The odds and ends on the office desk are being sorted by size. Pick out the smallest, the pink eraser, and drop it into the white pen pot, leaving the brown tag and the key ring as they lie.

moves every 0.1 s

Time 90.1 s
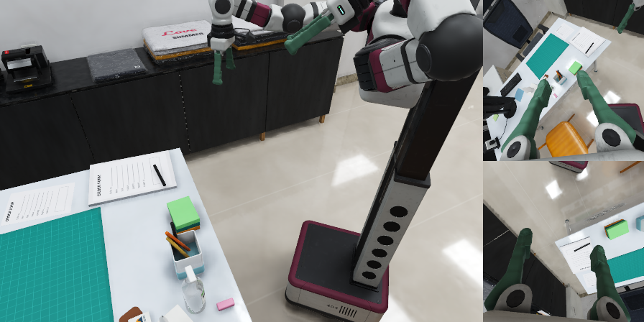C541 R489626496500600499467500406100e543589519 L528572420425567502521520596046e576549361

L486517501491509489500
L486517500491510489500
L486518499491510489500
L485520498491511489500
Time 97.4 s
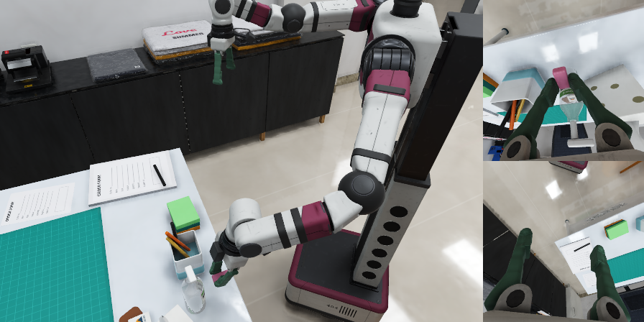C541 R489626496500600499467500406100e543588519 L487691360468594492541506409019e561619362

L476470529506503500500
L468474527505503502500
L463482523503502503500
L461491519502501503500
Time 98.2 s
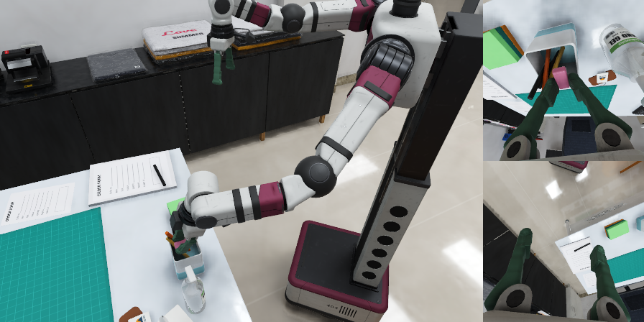C541 R489626496500600499467500406100e543588519 L463684376465593502536516408019e541622375

L499511499499499500500
hold
hold
L501500500500500500515
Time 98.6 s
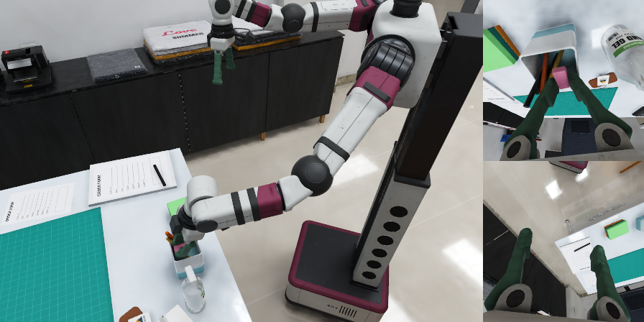C541 R489626496500600499467500406100e543588519 L463687375464593501537515408019e541623377

L501500500500500500509
hold
hold
hold
hold
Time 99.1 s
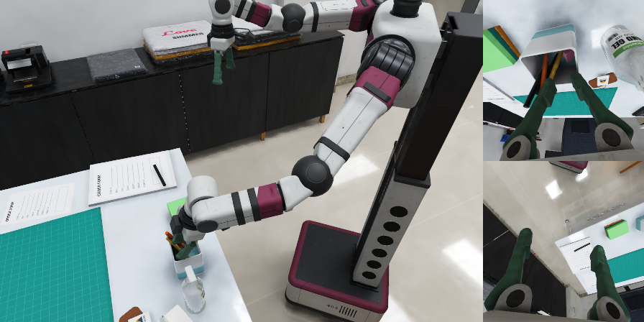C541 R489626496500600499467500406100e543588519 L463687375464593501537515408028e541623377

hold
L501494500
L502486500500501500540
L504478500501501499540
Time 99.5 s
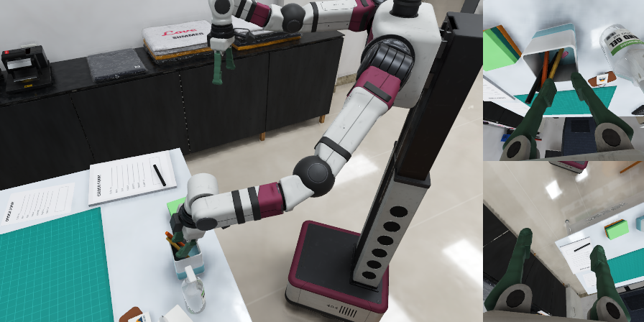C541 R489626496501600499467500406100e543588519 L463684375464593501537515408028e542622375

L506471500501501499540
L506467500500501499540
L504467500500501499540
L503470500500500499540
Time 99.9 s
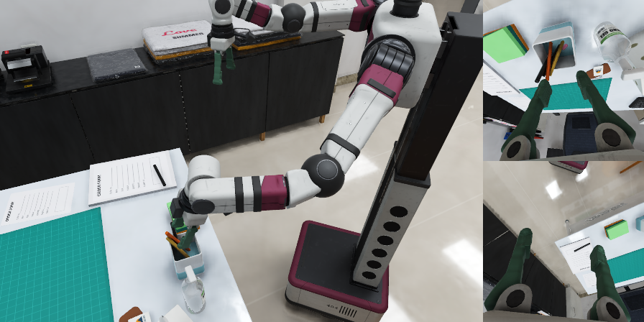C541 R489626496501600499467500406100e543588519 L465670375466594502536515408049e544615369

L503475500500500500540
L502483500500500500540
L501493500500500500533
hold
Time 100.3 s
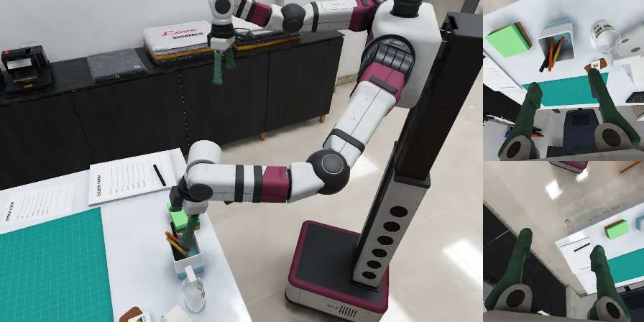C541 R489626496500600499467500406100e543588519 L466663375466594501536514408085e544611367

hold
hold
hold
hold
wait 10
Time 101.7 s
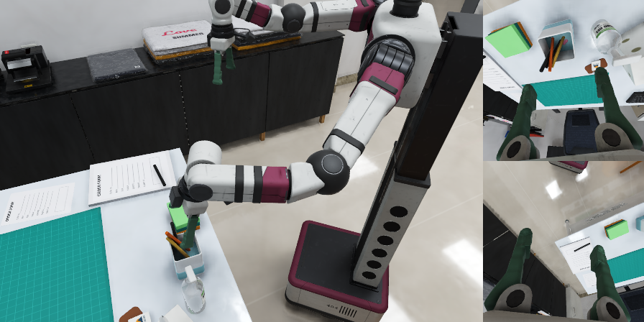C541 R489626496500600499467500406100e543588519 L466663375466594501536514408100e544611367

done
